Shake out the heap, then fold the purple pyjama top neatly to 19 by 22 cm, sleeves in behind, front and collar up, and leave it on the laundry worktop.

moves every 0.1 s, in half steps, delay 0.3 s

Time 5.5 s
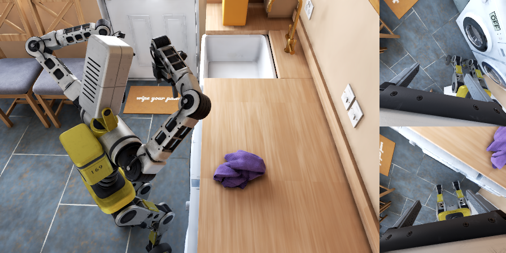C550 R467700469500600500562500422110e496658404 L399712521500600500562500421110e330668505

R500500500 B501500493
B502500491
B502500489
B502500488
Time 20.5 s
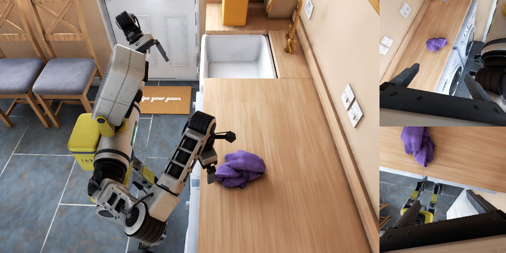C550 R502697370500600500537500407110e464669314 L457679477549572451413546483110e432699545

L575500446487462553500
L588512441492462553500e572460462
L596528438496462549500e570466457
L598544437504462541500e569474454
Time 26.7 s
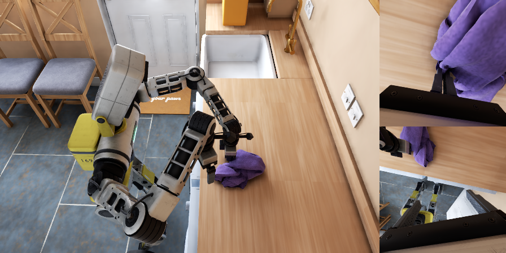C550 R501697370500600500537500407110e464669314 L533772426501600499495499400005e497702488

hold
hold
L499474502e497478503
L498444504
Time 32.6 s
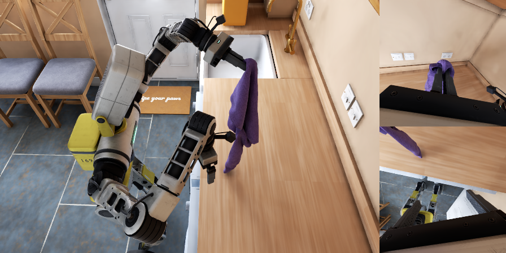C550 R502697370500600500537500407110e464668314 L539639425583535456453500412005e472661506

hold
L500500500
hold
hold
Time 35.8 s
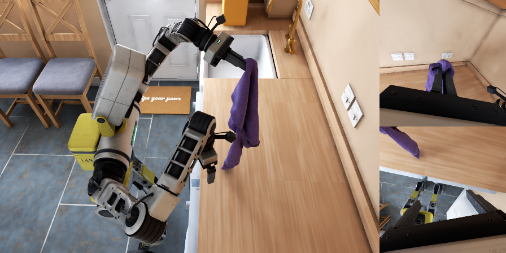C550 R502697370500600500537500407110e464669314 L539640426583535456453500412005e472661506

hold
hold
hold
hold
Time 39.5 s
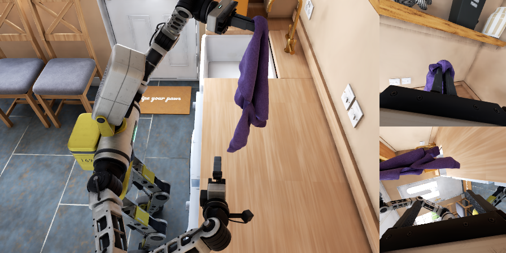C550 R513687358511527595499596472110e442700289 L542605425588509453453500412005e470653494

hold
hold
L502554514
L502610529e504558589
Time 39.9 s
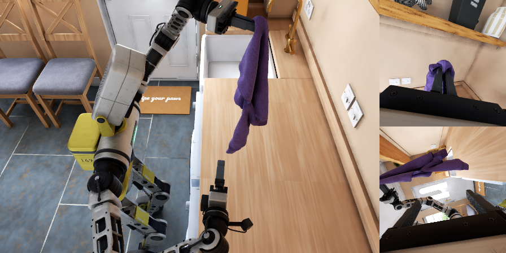C550 R514686357515517597498598483110e440701288 L542605425588509453453500412005e470653494

Re498494499 L505636542e499572600
L500618535e495562579
L498568514500502500500e496536542
L499504497
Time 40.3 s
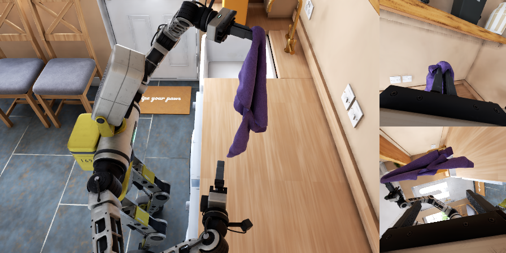C550 R514686356515517597498598483110e440702288 L542617428588509454453500412005e471659504

L500432480
L499380469
L496362461e497426400
L497392468e490442414
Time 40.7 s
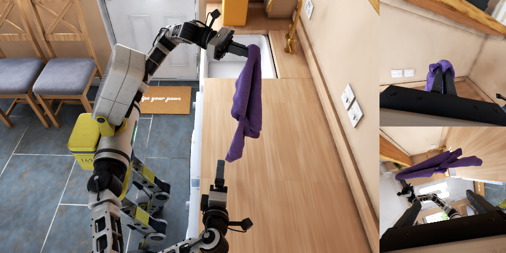C550 R514686357515518597498598483110e440701288 L542632432588509453453500412005e471667514

L498448486
L501520492
L501592478
L500638465e516544553
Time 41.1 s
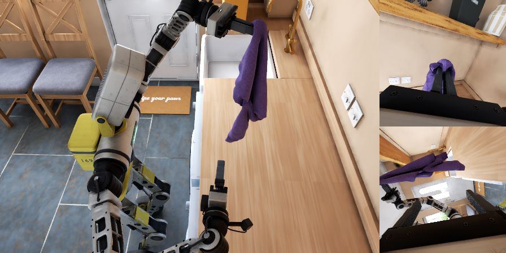C550 R514686357515518597498598483110e440701288 L542607425588510453452500412005e470654495

L497636462e514540541
L497582477
L498512495
L501432518
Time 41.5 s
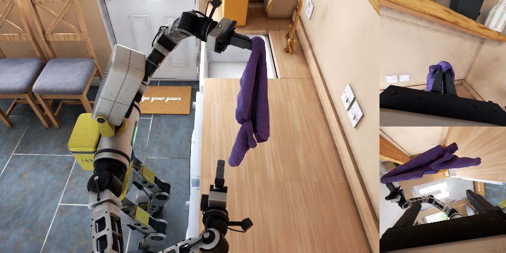C550 R514686357515518597498598483110e440701289 L542622421588508453453500412005e472659502

L501374533
L499352541e480448447
L500396529e482460457
L499458513
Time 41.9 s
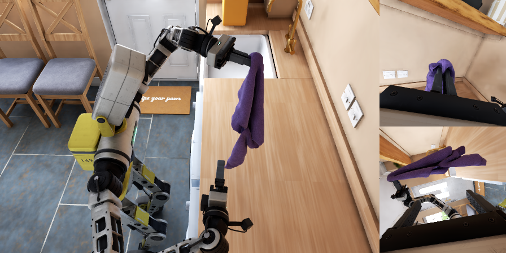C550 R514686357515518597498598483110e440701288 L542623420588509453453500412005e472658500

L504534515
L505594528
L504630539
L502630536e495566585
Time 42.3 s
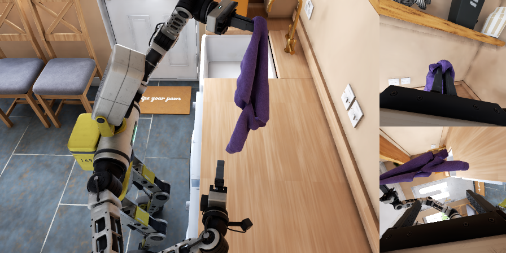C550 R514686357515518597498598483110e440701288 L542606425588509453453500412005e470655497

L498582519
L497520501
L499444482
L501388470
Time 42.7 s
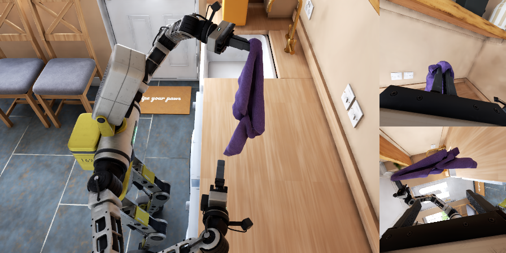C550 R514686357515518597497598482110e440701288 L543629432588508453453500412005e471666512

L497362462e499426405
L495384467e492436411
L497436483
hold
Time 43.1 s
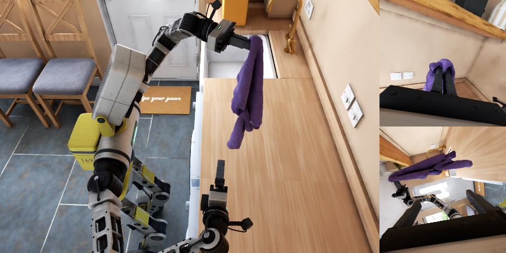C550 R514686357515518597498598483110e440701288 L543621430588509453453500412005e471661507

hold
hold
hold
hold
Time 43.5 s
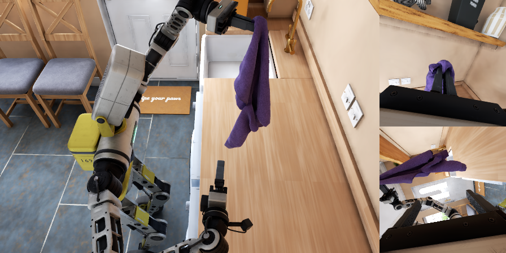C550 R514686357515518597498598483110e440701288 L542605425588509453453500412005e470653494

hold
hold
hold
hold
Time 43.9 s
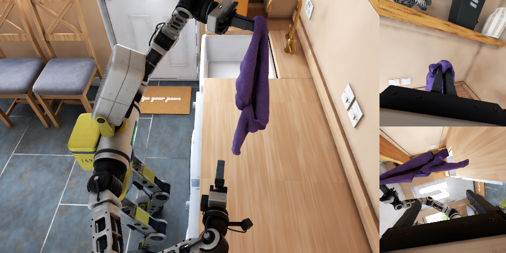C550 R514686357515518597498598483110e440701288 L542605425588509453453500412005e470653495

hold
hold
hold
hold
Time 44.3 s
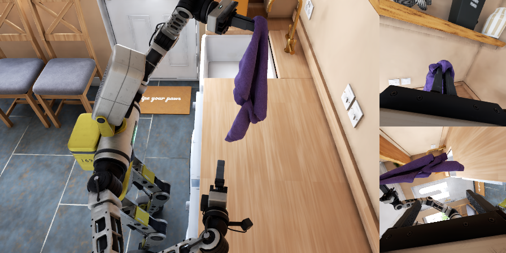C550 R514686357515518597498598483110e440701288 L542605425588509453453500412005e470653495

hold
hold
hold
hold
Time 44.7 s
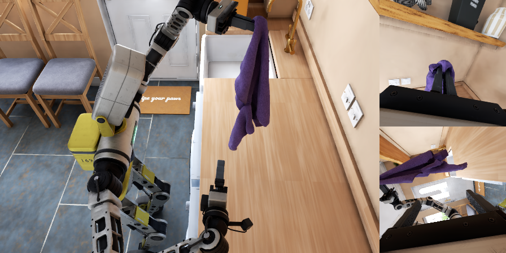C550 R514686357515518597498598483110e440701288 L542605425588509453453500412005e470653495

hold
hold
hold
hold
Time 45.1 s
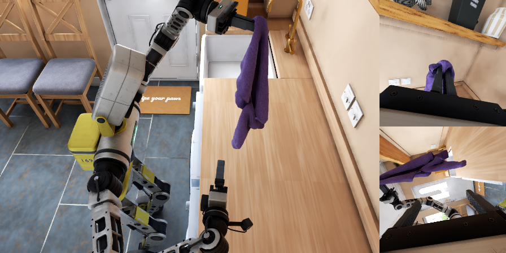C550 R514686357515518597498598483110e440701288 L542605425588509453453500412005e470653495

hold
hold
hold
hold
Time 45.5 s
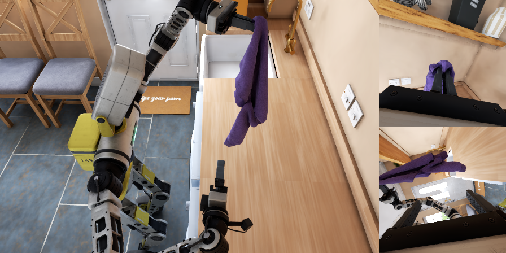C550 R514686357515518597498598483110e440701288 L542605425588509453453500412005e470653495

hold
hold
hold
hold
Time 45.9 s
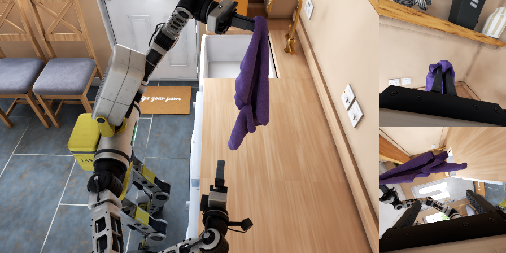C550 R514686357515518597498598483110e440701288 L542605425588509453453500412005e470653495

hold
hold
hold
hold
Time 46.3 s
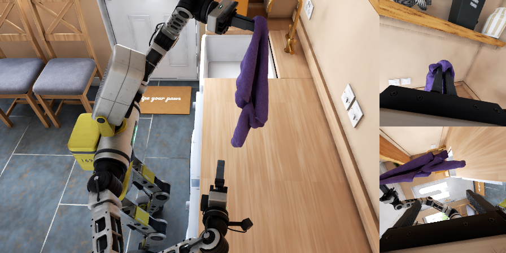C550 R514686357515518597498598483110e440701288 L542605425588509453453500412005e470653495

hold
hold
hold
hold
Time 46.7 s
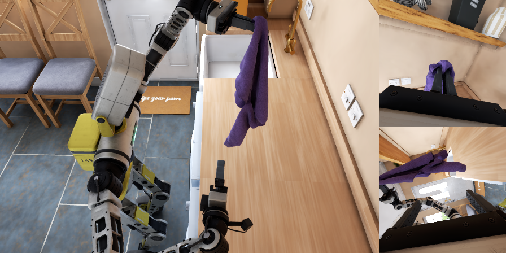C550 R514686357515518597498598483110e440701288 L542605425588509453453500412005e470653495

hold
hold
hold
hold
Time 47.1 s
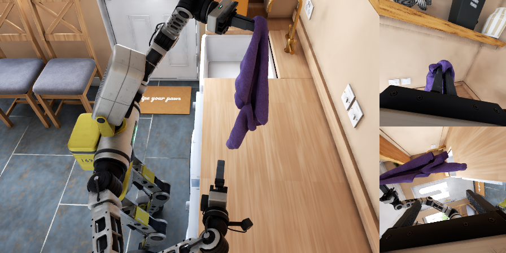C550 R514686357515518597498598483110e440701288 L542605425588509453453500412005e470653495

hold
hold
hold
hold
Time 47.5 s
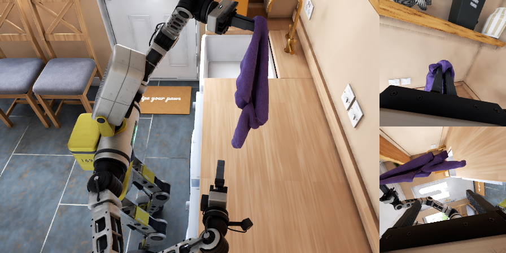C550 R514686357515518597498598483110e440701288 L542605425588509453453500412005e470653495

hold
hold
hold
hold
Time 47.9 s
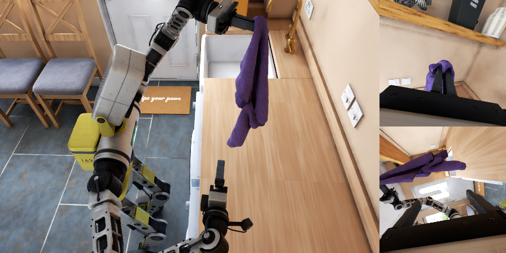C550 R514686357515518597498598483110e440701288 L542605425588509453453500412005e470653495

hold
hold
hold
hold
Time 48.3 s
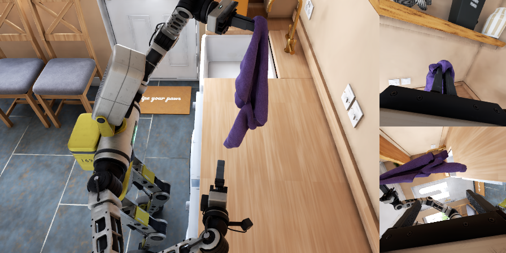C550 R514686357515518597498598483110e440701288 L542605425588509453453500412005e470653495

hold
hold
hold
hold
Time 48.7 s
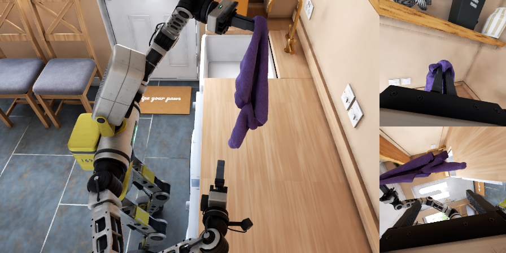C550 R514686357515518597498598483110e440701288 L542605425588509453453500412005e470653495

hold
hold
hold
hold
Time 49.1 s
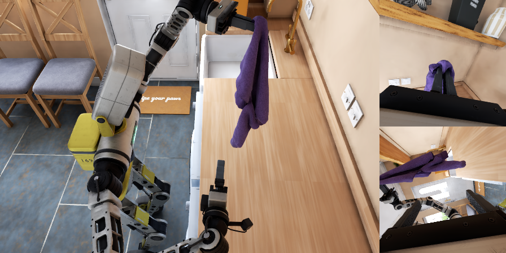C550 R514686357515518597498598483110e440701288 L542605425588509453453500412005e470653495

hold
hold
hold
hold
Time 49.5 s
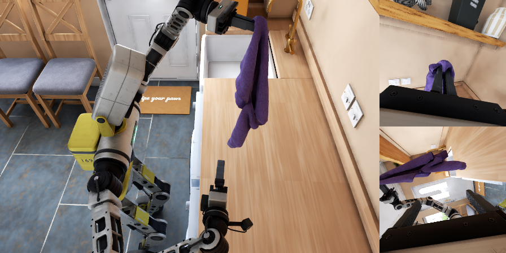C550 R514686357515518597498598483110e440701288 L542605425588509453453500412005e470653495

hold
hold
hold
hold
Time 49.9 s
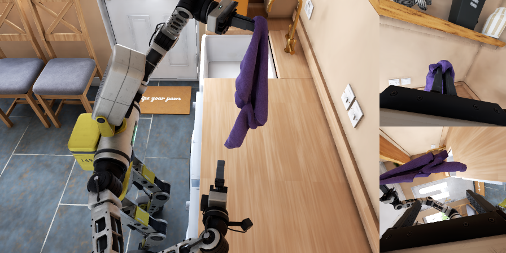C550 R514686357515518597498598483110e440701288 L542605425588509453453500412005e470653495

hold
hold
hold
hold
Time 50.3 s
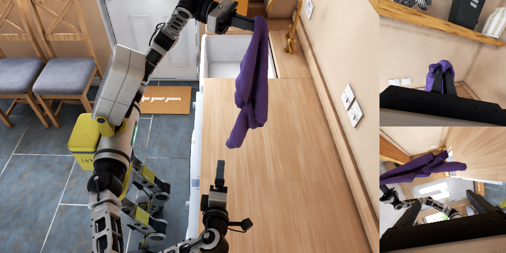C550 R514686357515518597498598483110e440701288 L542605425588509453453500412005e470653495

hold
hold
hold
hold
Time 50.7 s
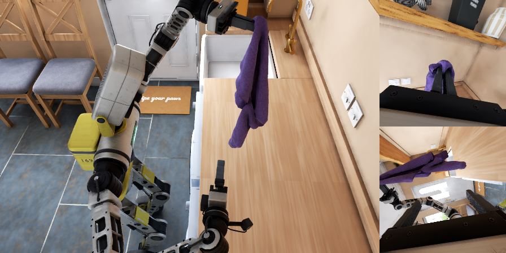C550 R514686357515518597498598483110e440701288 L542605425588509453453500412005e470653495

hold
hold
hold
hold
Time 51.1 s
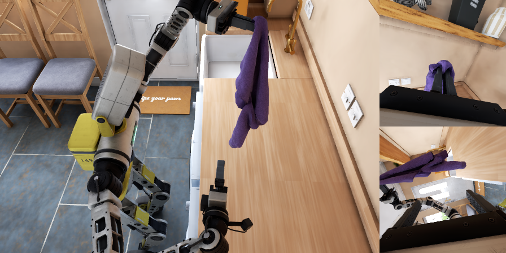C550 R514686357515518597498598483110e440701288 L542605425588509453453500412005e470653495

hold
hold
hold
hold
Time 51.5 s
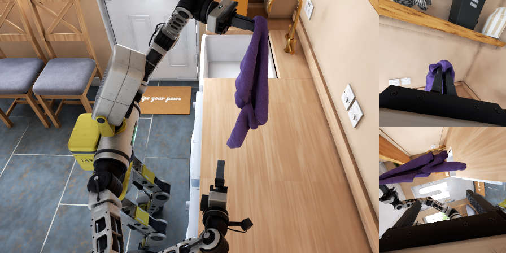C550 R514686357515518597498598483110e440701288 L542605425588509453453500412005e470653495

hold
hold
R495504496488498501500 L505510478501504503500
R493508492475496502500 L512522455504510506500
R492510488471496502500 L520532437506512507500
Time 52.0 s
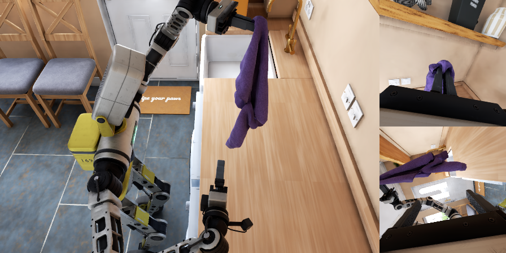C550 R514686357515518597498598483110e440701288 L542605425588509453453500412005e470653495

R490512487470498504500 L523534429506512507500
R489512486470498504500 L524534423504512506500
R489510486471496502500 L523536418504512506500
R489510484471496502500 L524540417506512507500e516504439
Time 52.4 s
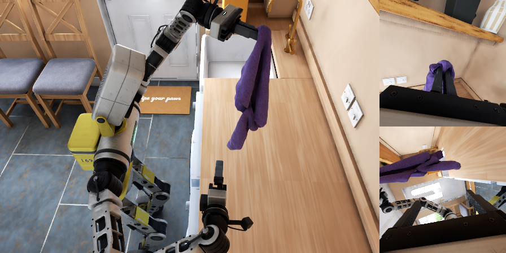C550 R513688355512534593497594466110e442698289 L545610415584514448447500415005e474654487

R488512484470496504500 L523542418506512507500
R486512483470498504500 L522542422504510506500
R487510485471498502500 L522544427504510506500
R487508485471496502500 L518546436504512506500
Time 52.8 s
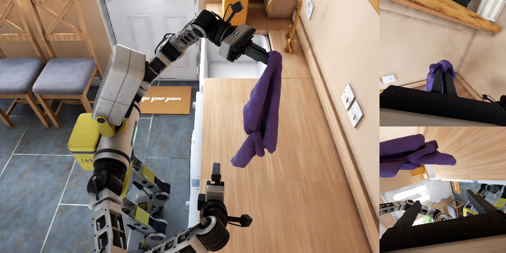C550 R510690352510552585496585448110e443695290 L550618400579520442441501420005e477655477

R488508488470496504500 L513548447504512506500
R489506491470496504500e508476510 L510550463504512506500
R488506492472496503500e507474510 L505552478506512507500
R486502496473494501500 L498558495507508508500
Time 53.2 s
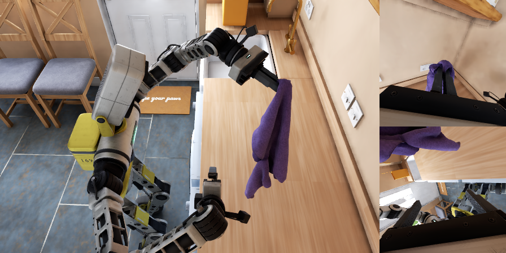C550 R507692348506570571495572430110e445692292 L554627384573526437434500425005e481658464

R486502502476494500500 L493562510509506509500
R487500510477492498500 L489568524509506509500e516518553
R487496514477492498500 L487574534509506509500
R487492518476492500500 L483578543509506509500
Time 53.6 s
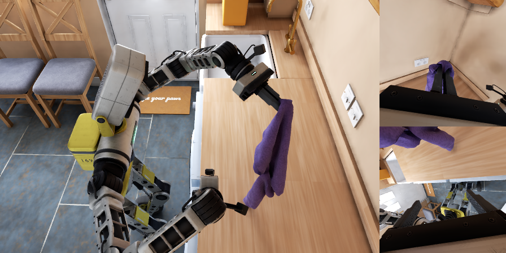C550 R505693347503583555496555417110e447687294 L555639378566532433429500430005e484663463

R487492520478492501500 L482582551511506509500
R488492521478492499500 L479586556511506509500
R488492521477494498500 L476586559510506511500e501532577
R489492519476494500500 L475586561510504511500
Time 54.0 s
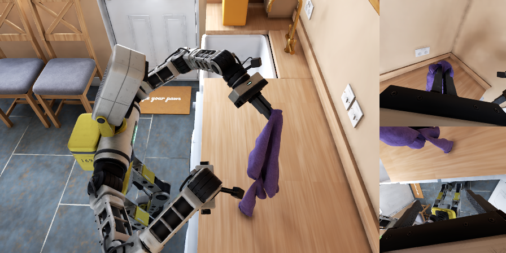C550 R502692349501592540501540408110e451682297 L552655385562541433426500432005e488668476

R490492517477492498500e509464524 L475586561509504509500
R492494514478492499500e500460524 L475586561509506509500
R492494512478492499500e498462523 L476582559511506509500
R495496506e500476515 L475580557511506509500
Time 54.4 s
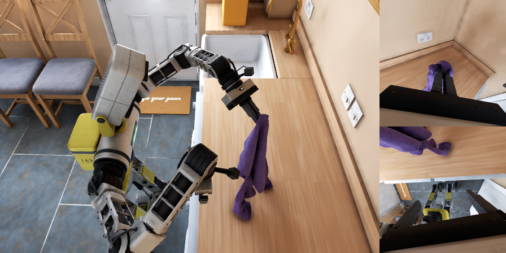C550 R499690354499598521507521402110e455675303 L547676399556551435424500435005e488678497

R497498501496498500500 L475580557511506509500
L472580558511506509500
L470580561512506508500
L469580565512506508500
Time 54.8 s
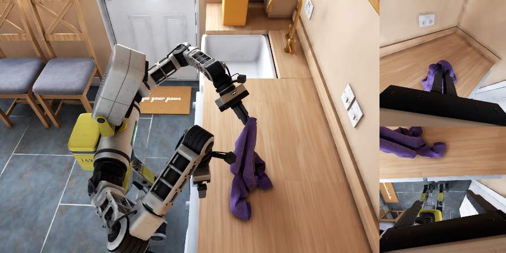C550 R498689356499600509512509401110e454669306 L542692411551558436422500438005e485684507

L469580565511506509500e461530553
L469578565509506509500e459526547
L468574567510506507500
L468574567512506508500
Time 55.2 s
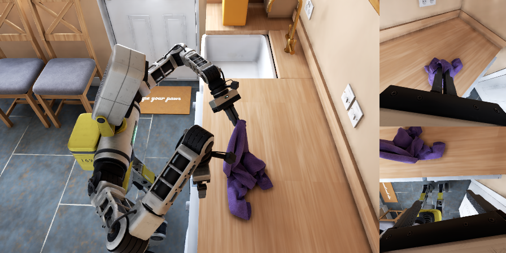C550 R498689356499600509512509401110e454669306 L535711426544567440419500441005e477694522

L468574567511506509500
L471570566511506509500
L471564566512506508500
L471562566510506507500
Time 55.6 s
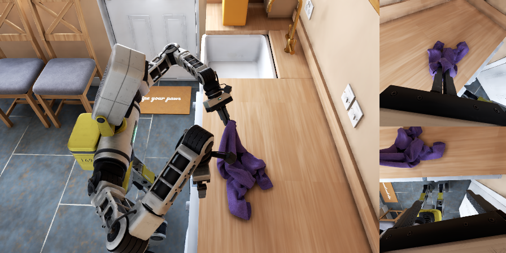C550 R498689356499600509512509401110e454669306 L529725439538573443417500444005e470699529

L472560567508504506500
L473558569508504506500
L473558571509502504500
L473556571509502504500
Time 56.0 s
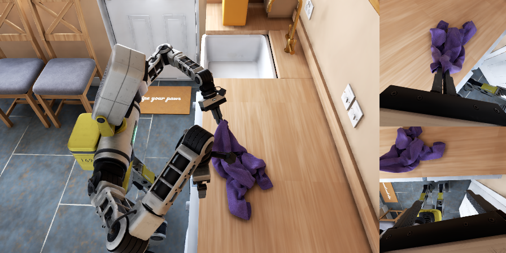C550 R498689356499600509512509401110e454669306 L522742455531580448415500448005e456705538

L473554569508504506500
L475550566508504506500
L477546562509502504500
L480538555509502504500
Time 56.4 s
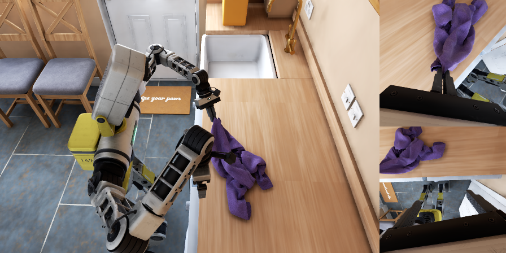C550 R498689356499600509512509401110e454669306 L517752468528583452414500449005e447707542

L485532544508504506500
L491518525
hold
L500500500
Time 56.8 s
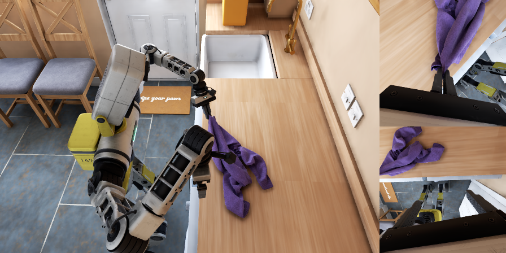C550 R498689356499600509512509401110e454669306 L512762481524587457413500451005e438708544

hold
hold
L500500500
L500500500500500500518
hold
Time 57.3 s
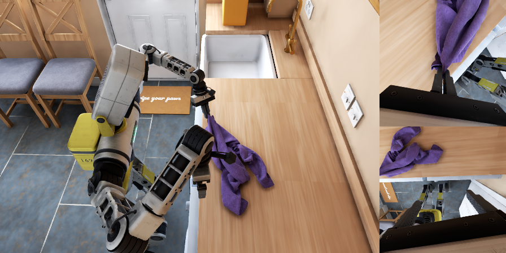C550 R498689356499600509512509401110e454669306 L511765485522588459412500452005e437708544

hold
hold
L500500500500500500523
hold
L500500500500500500519
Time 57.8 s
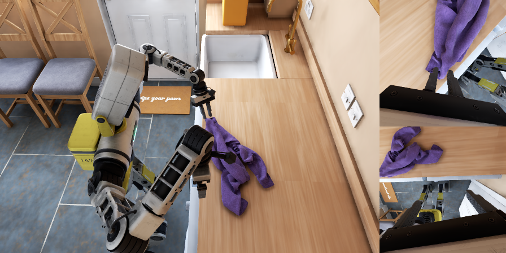C550 R498689356499600509512509401110e454669306 L511765485522588459412500452023e437708544

L501490503502496501500
L502476505504490502519
L504454511504486502500
L507430514505484502509
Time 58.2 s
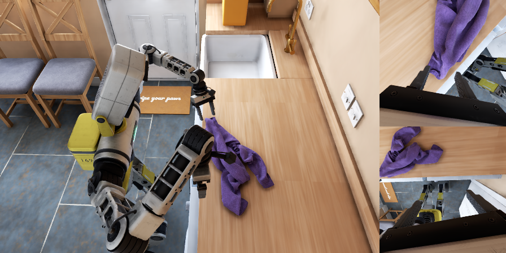C550 R498689356499600509512509401110e454669306 L511765485522588459412499452065e437708544

L508422510506482505500
L511426500507480508505
L514432484510476511500
L516434465511474514504e572474477
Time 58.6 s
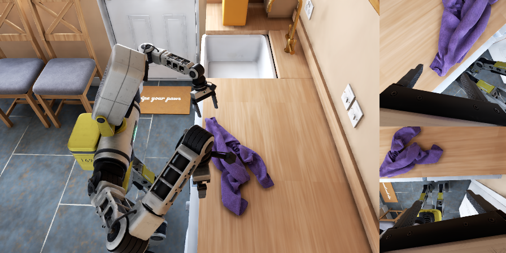C550 R498689356499600509512509401110e454669306 L512753487525590465418500442093e438707544

L519434447511474514500
L521434435511474514505
L520440426511474514500
L520444421511474514503
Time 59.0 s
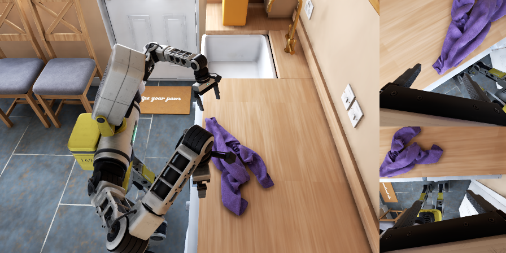C550 R498689356499600509512509401110e454669306 L515738482522594476430498429102e452702540

L515454421511474514500
L509466425511476514500e569454428
L507474426508478512500e556456429
L506478424504482511500
